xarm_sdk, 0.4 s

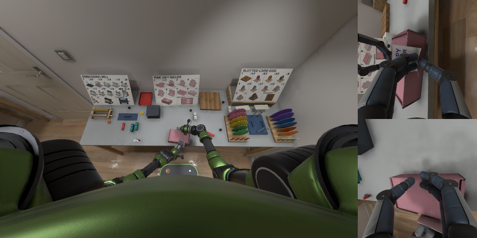R 453 -20 81, 30 33 -90, -12 -92 -38, 9, tips 0 -14 146, 12 13 147, -12 11 146. L 321 -16 48, 68 -48 -56, -60 8 -79, 0, tips 0 8 143, 12 -6 145, -12 -6 145. Base. Head 0 64. Camera 92 0 1048, 43 0 -90, 0 -100 0
right.set_servo_cartesian([453.3, -19.5, 81.2, -157.2, -13.7, -13.1])
right.set_gripper_position(58)
right.move_thumb(0.0, -13.8, 145.6)
right.move_index(11.5, 12.7, 146.7)
right.move_middle(-11.5, 11.3, 146.1)
left.set_servo_cartesian([321.3, -16.3, 48.1, -125.4, -13.5, -115.7])
left.set_gripper_position(0)
left.move_thumb(0.0, 8.5, 142.8)
left.move_index(11.5, -6.0, 144.7)
left.move_middle(-11.5, -6.5, 145.2)
base.move(0.0, 0.0, 0.0)
head.move(-0.1, 64.3)

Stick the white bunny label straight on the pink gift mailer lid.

right.set_servo_cartesian([452.8, -20.4, 77.0, -157.4, -13.9, -13.0])
right.set_gripper_position(132)
right.move_thumb(0.0, -14.0, 145.7)
right.move_index(11.5, 12.6, 147.0)
right.move_middle(-11.5, 32.9, 151.7)
left.set_servo_cartesian([301.4, -12.6, 64.4, -122.6, -14.2, -118.9])
left.move_thumb(0.0, 8.4, 143.8)
left.move_index(11.5, -5.2, 144.7)
left.move_middle(-11.5, -4.9, 144.7)
head.move(0.0, 64.3)
